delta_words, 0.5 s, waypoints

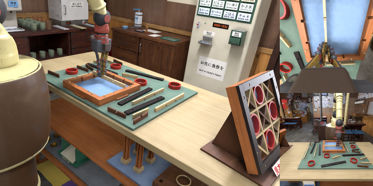R -167 435 1152, -1 100 0, -65 0 -76, 7. Base. Camera 507, 4 42 91, 100 -8 0

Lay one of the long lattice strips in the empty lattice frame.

R right 1 down 5 tipaway 0 close 7
